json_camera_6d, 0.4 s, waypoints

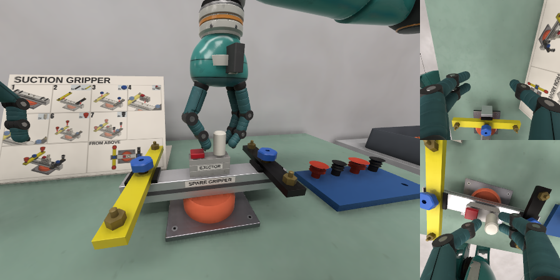R 14 -2 245, 0 94 34, 89 -15 43, 29, tips 0 -23 146, 12 23 147, -12 23 147. L -311 4 193, 0 94 34, -16 -34 93, 69, tips 0 44 145, 12 -43 147, -12 -43 147. Base. Head -24 20. Camera 227, 0 -94 -34
{"right": {"position": [0.014, -0.002, 0.245], "rotation": [-0.453, -0.308, 0.837, 0.891, -0.154, 0.426], "gripper": 0.029, "thumb": [0.000, -0.023, 0.146], "index": [0.012, 0.023, 0.147], "middle": [-0.012, 0.023, 0.147]}, "left": {"position": [-0.311, 0.004, 0.193], "rotation": [-0.987, 0.055, -0.153, -0.163, -0.337, 0.927], "gripper": 0.069, "thumb": [0.000, 0.044, 0.145], "index": [0.012, -0.043, 0.147], "middle": [-0.012, -0.043, 0.147]}, "base": [0.000, 0.000, 0.000], "head": [-0.421, 0.350]}

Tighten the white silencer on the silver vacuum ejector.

{"right": {"position": [0.015, -0.001, 0.243], "rotation": [-0.870, -0.172, 0.463, 0.493, -0.297, 0.817], "gripper": 0.030, "thumb": [0.000, -0.023, 0.146], "index": [0.012, 0.024, 0.147], "middle": [-0.012, 0.023, 0.147]}, "left": {"position": [-0.311, 0.004, 0.193], "rotation": [-0.984, 0.057, -0.167, -0.177, -0.342, 0.923], "gripper": 0.069, "thumb": [0.000, 0.044, 0.145], "index": [0.012, -0.043, 0.146], "middle": [-0.012, -0.043, 0.146]}, "base": [0.000, 0.000, 0.000], "head": [-0.420, 0.350]}
